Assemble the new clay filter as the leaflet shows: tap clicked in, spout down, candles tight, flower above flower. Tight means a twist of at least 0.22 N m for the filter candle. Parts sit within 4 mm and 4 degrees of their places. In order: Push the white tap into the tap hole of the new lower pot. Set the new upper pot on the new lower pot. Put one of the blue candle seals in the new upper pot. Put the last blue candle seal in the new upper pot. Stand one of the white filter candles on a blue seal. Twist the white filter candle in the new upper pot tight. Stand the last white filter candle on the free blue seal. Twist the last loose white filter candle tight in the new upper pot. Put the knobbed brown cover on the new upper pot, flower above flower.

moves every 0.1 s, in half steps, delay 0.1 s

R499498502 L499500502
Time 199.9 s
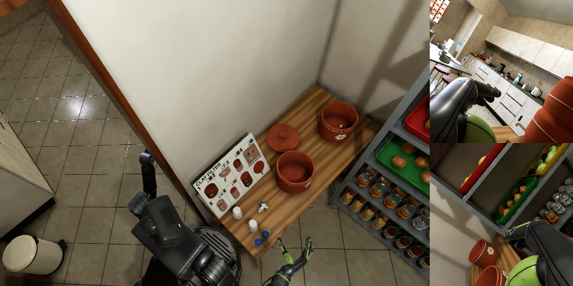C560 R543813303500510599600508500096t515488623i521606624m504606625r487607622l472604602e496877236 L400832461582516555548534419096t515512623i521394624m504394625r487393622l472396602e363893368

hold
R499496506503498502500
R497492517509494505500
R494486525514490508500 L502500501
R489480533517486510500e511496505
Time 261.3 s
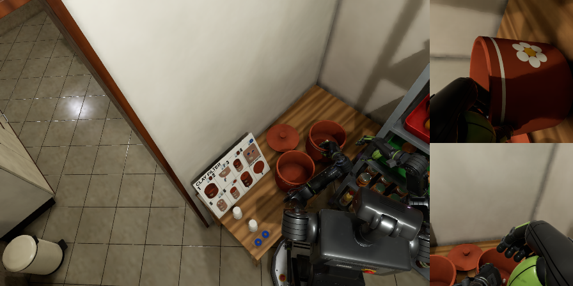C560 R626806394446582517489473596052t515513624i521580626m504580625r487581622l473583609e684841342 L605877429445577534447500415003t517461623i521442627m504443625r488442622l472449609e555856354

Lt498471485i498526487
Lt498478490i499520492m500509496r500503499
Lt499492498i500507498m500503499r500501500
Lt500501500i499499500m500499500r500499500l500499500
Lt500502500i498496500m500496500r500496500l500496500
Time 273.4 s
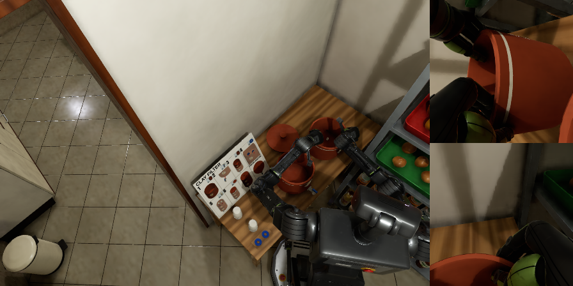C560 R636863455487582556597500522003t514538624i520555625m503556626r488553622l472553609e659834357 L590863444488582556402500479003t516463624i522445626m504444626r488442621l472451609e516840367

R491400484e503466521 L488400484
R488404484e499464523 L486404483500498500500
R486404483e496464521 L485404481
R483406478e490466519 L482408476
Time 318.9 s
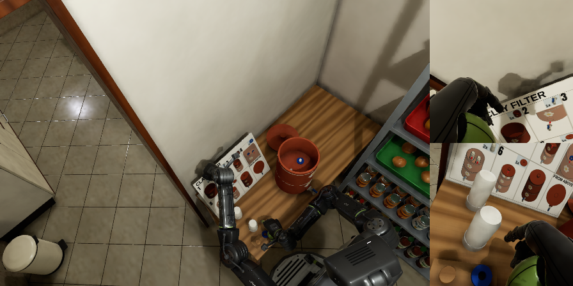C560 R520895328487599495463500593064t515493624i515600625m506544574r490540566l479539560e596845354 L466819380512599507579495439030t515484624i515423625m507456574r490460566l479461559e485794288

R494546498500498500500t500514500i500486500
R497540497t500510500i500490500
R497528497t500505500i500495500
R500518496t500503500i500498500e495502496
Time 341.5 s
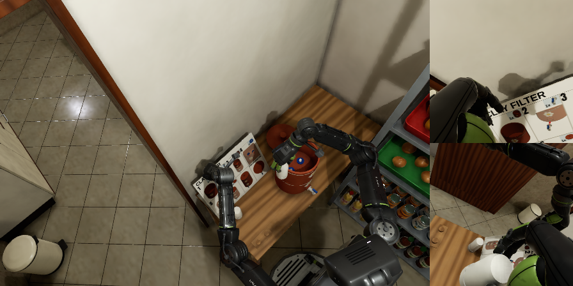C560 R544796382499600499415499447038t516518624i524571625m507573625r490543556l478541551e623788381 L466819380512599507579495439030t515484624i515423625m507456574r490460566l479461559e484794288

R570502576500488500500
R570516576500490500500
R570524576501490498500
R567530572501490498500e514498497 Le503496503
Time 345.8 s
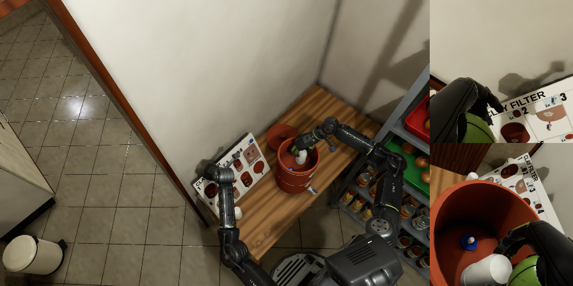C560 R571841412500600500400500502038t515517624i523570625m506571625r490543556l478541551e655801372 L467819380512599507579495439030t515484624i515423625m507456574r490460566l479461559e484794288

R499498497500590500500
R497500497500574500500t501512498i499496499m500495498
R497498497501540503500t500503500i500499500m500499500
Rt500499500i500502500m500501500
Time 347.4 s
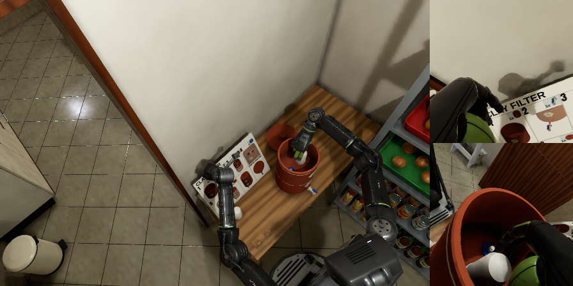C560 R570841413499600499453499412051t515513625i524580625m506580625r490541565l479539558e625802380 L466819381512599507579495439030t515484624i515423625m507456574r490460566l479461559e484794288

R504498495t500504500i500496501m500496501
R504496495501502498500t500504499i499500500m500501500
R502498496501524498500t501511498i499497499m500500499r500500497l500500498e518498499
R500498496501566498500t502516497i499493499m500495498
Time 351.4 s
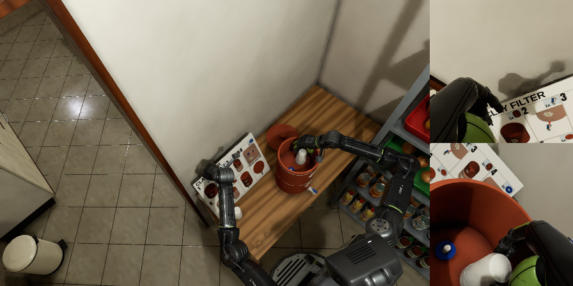C560 R571841413500600500414500551039t511519624i524574626m506572625r490541559l479540553e661798369 L466819381512599507579494439030t515484624i515423625m507456574r490460566l479461559e484794288

R496498494500492500500t501495500i500505500m500505500
R498498495500462500500t503492500i500508500m500510500r500500502l500500502
R499498497500432500500t504492500i500506500m500508500
R500498500500416500500t503496500m500504500
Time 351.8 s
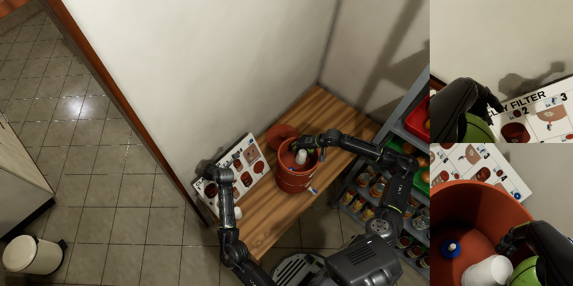C560 R570841412500600500406500534052t513513624i524580626m506580625r491540560l479539554e660798369 L466819380512599507579495439030t515484624i515423625m507456574r490460566l479461559e484794288

R498498499502406501500t502500500r500500502l500500502
R499496497502400501500
R500496496500394500500r500500502e404510535
R500496496500390500500r500500502l500500502
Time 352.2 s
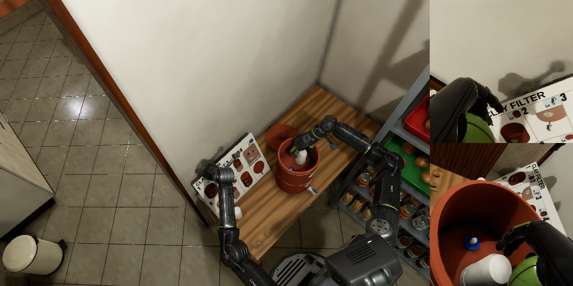C560 R571841412500600499411500454055t515512624i523582626m506582625r491540563l478539557e644803376 L466819381512599507579495439030t515484624i515423625m507456574r490460566l479461559e484794288

R499496497500390500500
R500498496501404498500t500509500i500492500m500492500r500500503l501500502
R500496496501448498500t500512500i500489500m500488500
Rt500511500i500488500m500489500
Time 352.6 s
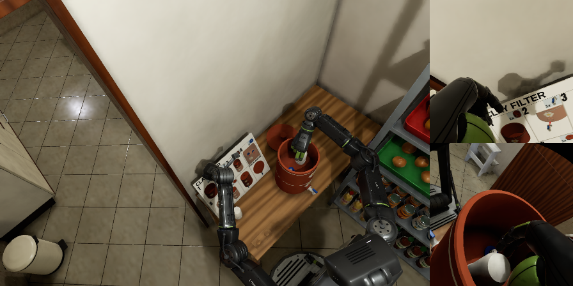C560 R570841412499600499457498410045t515516625i523576626m506575625r491540566l479539559e624802380 L466819381512599507579494439030t515484624i515423625m507456574r490460566l479461559e484794288

Rt500502500i500502500m500502500r499500500
R502498494503502497500t501508499i500501499m500502499r499500498l500500498
Rt502514497i499498498m500499498r500500497
Rt502515497i499495499m500496498r500500497l500500497
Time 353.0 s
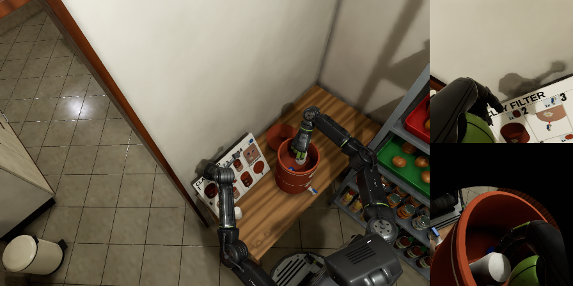C560 R571841413500600500457500410041t514518624i523575625m506574625r490540564l479539558e625802380 L467819381512599507579495439030t515484624i515423625m507456574r490460566l479461559e484794288

R500498496500502500500t502519496i499491499m500492498r500500497
Rt502518497r500500497l501501498
R501496494500514500500r500500497l501501498
R500498496500556500500r500500497l501501498
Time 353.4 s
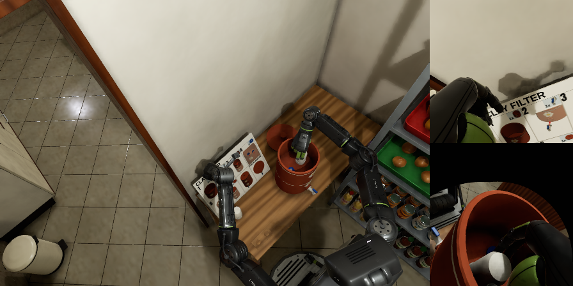C560 R570841413500600499453500412039t513519624i523574625m506573624r490540561l479540555e626802380 L466819380512599507579495439030t515484624i515423625m507456574r490460566l479461559e484794288

R500498496500594500500i500493499m500494499l500500498e597506483
R502498494502608501500t503519496r500501497l500500498
R501498494502610501500
R498498495500606500500l500501498
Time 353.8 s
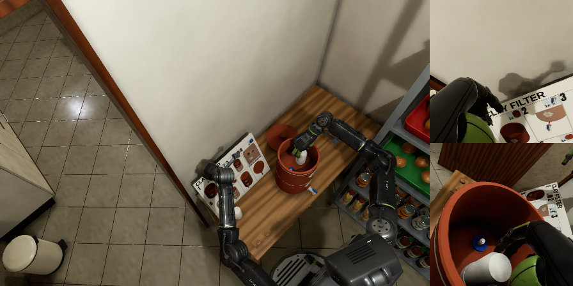C560 R571841413501600500405501468039t512519624i524573625m506573625r490541558l479540553e648802375 L467819381512599507579495439030t515484624i515423625m507456574r490460566l479461559e484794288

R498496495499602502500
R497496492501596503500t505518496r500501499
R497496492501588503500
R494496493501568503500t503510498i499496499m500496499
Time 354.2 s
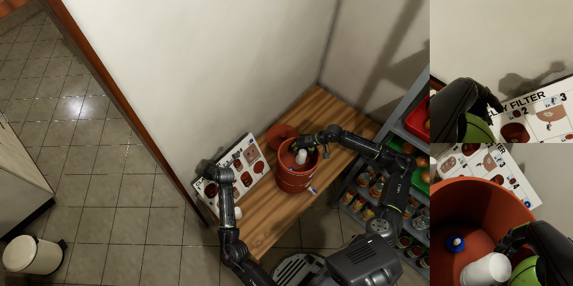C560 R571841413500600500408500538039t512519624i524573625m506573625r490542557l478541551e660798369 L467819381512599507579494439030t515484624i515423625m507456574r490460566l479461559e484794288

R494496493502534501500t500501500i500499500m500499500r500499500
R494496493500508500500t500498500i500502500m500502500
R496498494500498500500t501497500i500505500m500504500
R498498495500480500500t503494500i500509500m500509500r500500502l500499501
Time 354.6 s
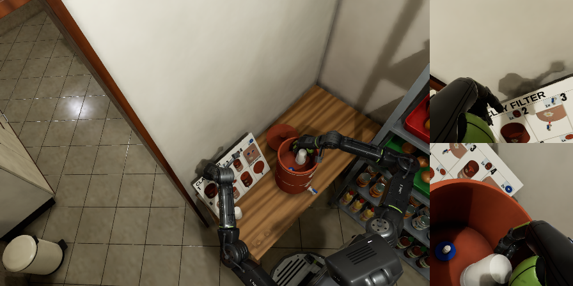C560 R570841412500600500414500551043t510516624i524574625m506574625r491541557l478541551e660798369 L466819380512599507579495439030t515484624i515423625m507456574r490460566l479461559e484794288

R500496496500450500500t505495500i500507500r500501504l500499504
R501496498500426500500m500505500r500500505l500499503
R501498498500412500500t502500500l501499506
R501498498500404500500e438516528
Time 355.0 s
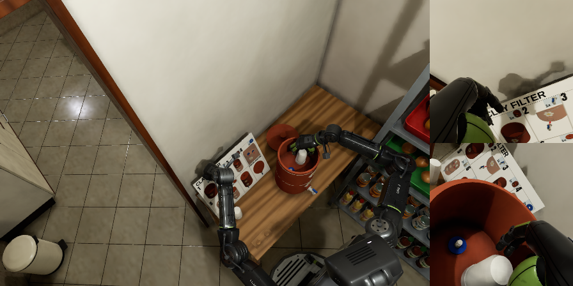C560 R570841412500600500401501512056t515510624i524582625m506582625r491541561l478540554e658799370 L466819380512599507579495439030t515484624i515423625m507456574r490460566l479461559e484794288

R499498497500398500500r499500502l500499504
R499496497500392500500l500500502
R498498495500390500500r500500502
R500498496500390500500t500502500i500499500m500499500r500500503
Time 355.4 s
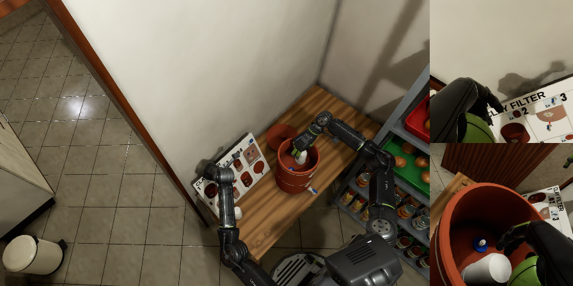C560 R570841412499600499428499430055t515512624i524582625m506582625r490541564l479539559e635803379 L466819381512599507579495439030t515484624i515423625m507456574r490460566l479461559e484794288

R502496496501420498500t500512500i500488500m500488500
R500496496501466498500t500512500
Rt500501500i500499500m500499500
R502498494501502498500t500504500i500503500m500504500r500500499l500500499
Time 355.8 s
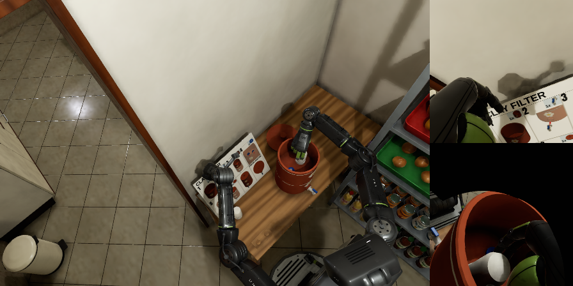C560 R570841413499600499457499410041t515517625i524573626m506573625r490540566l479539559e624802380 L466819381512599507579495439030t515484624i515423625m507456574r490460566l479461559e484794288

R502498496501532498500t501511498i499500499m500501499r500500497l500500497e527498498
R502498496503576499500t502517497i499494499m500495498l501500497
R502498494503602499500r500500497
R501496492500610500500t504518497i500492499m500493499r500500497l501501498
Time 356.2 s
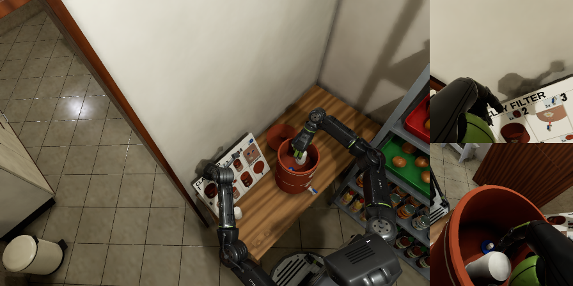C560 R571841413501600500427501431039t512520624i523574625m506573624r490540563l479539557e633802379 L466819381512599507579494439030t515484624i515423625m507456574r490460566l479461559e484794288

R499496491499608502500l501500498
R498496490501602503500r500500497l500500498
R497496492501596503500r500500497l500500498
R495496491501590503500i499493499l500500498e546476478
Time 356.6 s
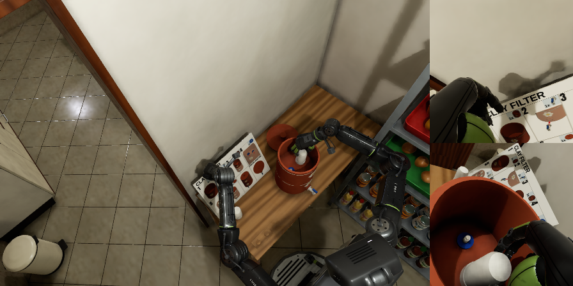C560 R571841413501600500400501503038t511520624i524573625m506572624r490540560l479540554e654801372 L467819381512599507579495439030t515484624i515423625m507456574r490460566l479461559e484794288

R495496491501584503500t506516497i499494499
R495496491501558503500t503507499i500497499m500498499
R492496492499524502500t500499500i500501500m500501500r500500501l500500501
R492496492499504502500t500497500i500503500m500503500
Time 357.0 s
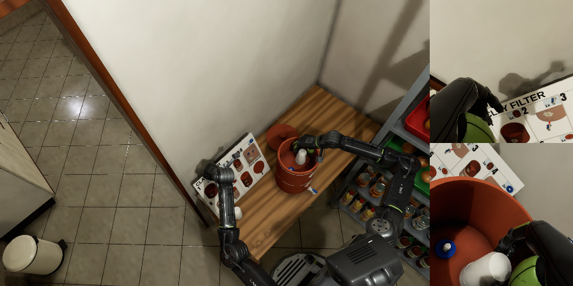C560 R571841413500600500414500552039t510518624i524573625m506573624r490540559l479540553e661797369 L467819380512599507579495439030t515484624i515423625m507456574r490460566l479461559e484794288

R494496493499496502500t501496500i500505500m500505500
R498496495500472500500t504494500i500507500m500508500r500500502l500500502
R499498497500440500500t506495500i500506500l501499503
R501498498500420500500t505496500r500500502
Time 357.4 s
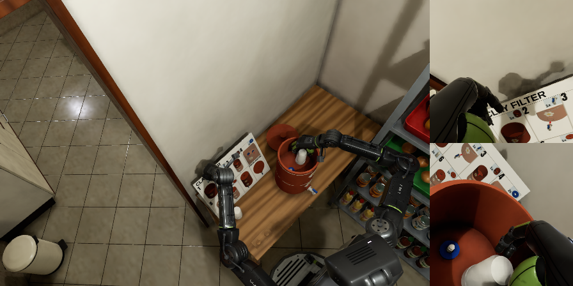C560 R570841412500600500405500531053t513512624i524580625m506580624r490540561l478540555e659798370 L466819380512599507579495439030t515484624i515423625m507456574r490460566l479461559e484794288

R501498498500408500500t502499500m500501500r500500502l501499503
R499496497502402501500m500501501r500500502l500500502
R499498497500396500500t500501501r500500502l500500502
R499498497500392500500t500501500r500500502
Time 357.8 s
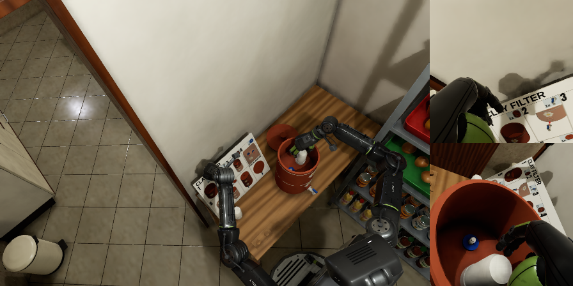C560 R570841412500600500405500469056t515511624i524581625m506582625r490540563l479539558e650801374 L467819381512599507579495439030t515484624i515423625m507456574r490460566l479461559e484794288

R500496496500390500500t500501500r500500502l500500501e383494530
R500496496501396498500t500505500i500495500m500495500r500500502l500500501
R500494496501432498500t500512500i500488500m500488500
Rt500512500m500488500
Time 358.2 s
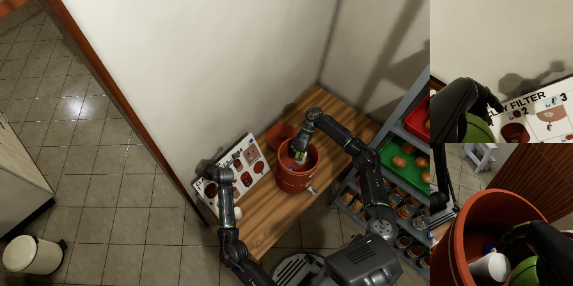C560 R570841412500600499456499410047t515515624i524577625m506577625r490540566l479539559e625801380 L466819381512599507579494439030t515484624i515423625m507456574r490460566l479461559e484794288

Rt500503499i500499500m500500499
R503498497503508499500t501508499i499500500m500502499r500501498l500501498
R502498496503546499500t502514497i499496499m500499498r500500497l501500497
R500498496500586500500t502514498i499494499m500496499l501501497
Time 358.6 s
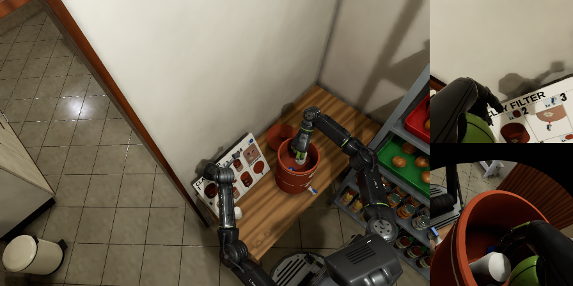C560 R570841413500600500445500417041t514519624i523575625m506574624r490540564l479539558e629802380 L466819381512599507579495439030t515484624i515423625m507456574r490460566l479461559e484794288

R502498494500606500500t503517497i499490499m500493499r500500497l501501497e605506478
R501496494502610501500t503517497i499490498m500494499r500500497
R499496493502606501500t504517497i499489498m500493499l500500498
R499496493499600502500r500500497l500500498
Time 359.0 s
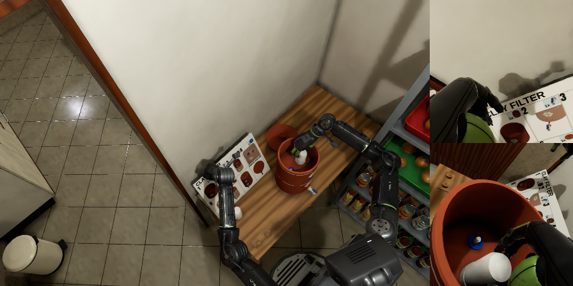C560 R571841413501600500402501481038t513519624i523573625m506572624r491540561l479540555e651801374 L467819381512599507579495439030t515484624i515423625m507456574r490460566l479461559e484794288

R499496493501594503500t505518497m500494499l500500498
R497496492501588503500i499491498r499501497l500501498
R497496492501580503500t504514498i499493499m500496499l500500499
R497496492501548503500t502505500i500498500m500499500r500500501
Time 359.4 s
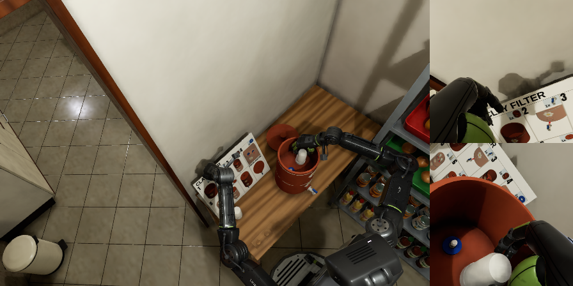C560 R571841413500600500408500539038t512519624i523573625m506572625r490541558l479541553e659798370 L466819381512599507579495439030t515484624i515423625m507456574r490460566l479461559e484794288

Rt500499500i500501500m500501500l500499501
R496498494500500500500t501497500i500503500m500503500
R496498494500492500500t501495500i500505500m500505500
R498498495500462500500t503493500i500507500m500509500r500500502l500500502
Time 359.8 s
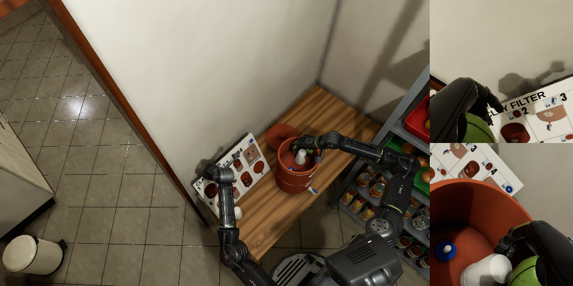C560 R570841412500600500414500550044t511516624i523575625m506574625r490540559l478540553e661798369 L466819380512599507579495439030t515484624i515423625m507456574r490460566l479461559e484794288

R499498497500432500500t503494500r500500504l501499503e483502510
R500498500500416500500t502497500r500500504l501498503
R500496500500406500500t501500500m500501500r500500504l501499503
R499498497500400500500l500500502
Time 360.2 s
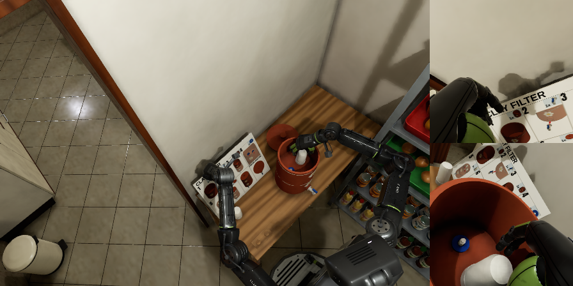C560 R570841412500600500400500491056t514511624i524581625m506582625r491540564l479538557e653800373 L466819380512599507579495439030t515484624i515423625m507456574r490460566l479461559e484794288

R500498496500396500500
R500496496500392500500r499500501l500500501
R500496496501390498500l500500501
R498496495501402498500t500509500i500492500m500492500r500500501
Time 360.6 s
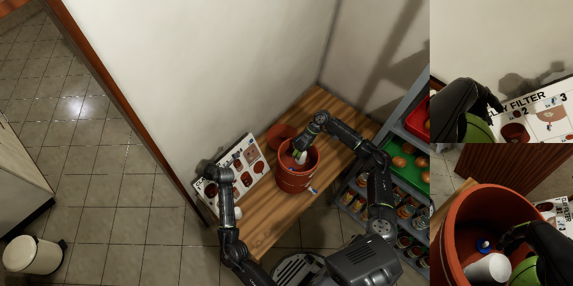C560 R570841412499600499437499422056t515511624i524582625m506582625r490540565l479538559e632802379 L466819381512599507579495439030t515484624i515423625m507456574r490460566l479461559e484794288

R500496496501446498500t500512500i500488500m500488500l500501501
Rt500512500m500489500
Rt501503500i500500499m500500499
R503498497501504498500t502508498i500498499m500501499r500500498l500500498
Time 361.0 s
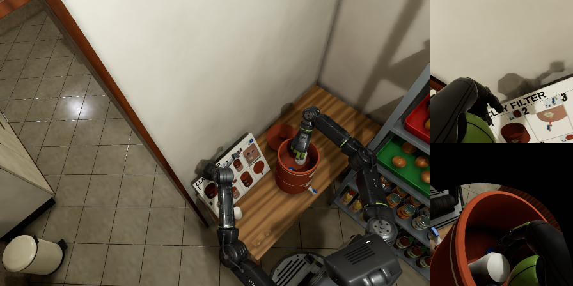C560 R570841412500600499457499410039t514519625i524574626m506572625r490540566l479539560e624801380 L466819380512599507579495439030t515484624i515423625m507456574r490460566l479461559e484794288

Rt503514497i499495499m500498499r500500497
Rt503514497i499493499m500495499l501500497
Rt503516497i499489499m500492499r500500497l501501497
Ri499489498r500500497
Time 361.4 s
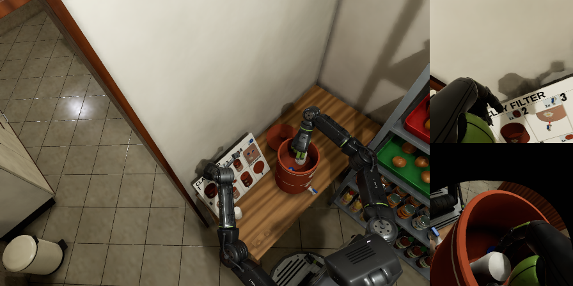C560 R570841413500600499456499410037t514521624i524574625m506572625r490540563l479539556e624801380 L466819381512599507579495439030t515484624i515423625m507456574r490460566l479461559e484794288

R501498494502514501500t503516497l500500498e513496501
R502498494502556501500m500494498r500500497l500500498
R502498496500594500500t504518496l500500498
R502498496500608500500
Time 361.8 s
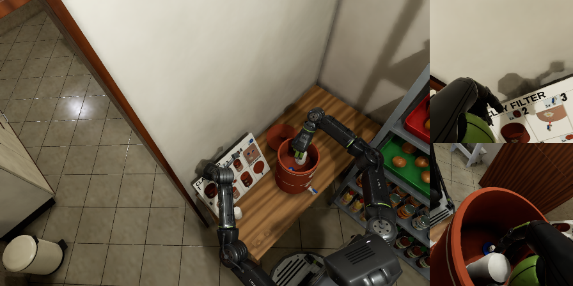C560 R570841413500600500433500426036t513520624i524573625m506571625r491540560l479540554e631802380 L466819381512599507579494439030t515484624i515423625m507456574r490460566l479461559e484794288

R502498494500608500500r500501498l500501498
R501498494502604501500e587480470
R499498493502598501500
R499496493501592503500r499501499l500501499
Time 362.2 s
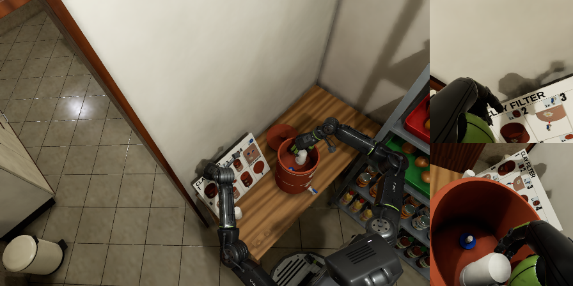C560 R571841413501600500400501505036t513520624i524573625m506571624r491541558l479541552e656799372 L467819381512599507579495439030t515484624i515423625m507456574r490460566l479461559e484794288

R499498493499588502500
R497496492499572502500t503511498i499495499m500497499r500501499
R495496491501536503500t501502500i500499500m500499500r501500500l500499500
Rt501498500i500502500m500501500r501499501
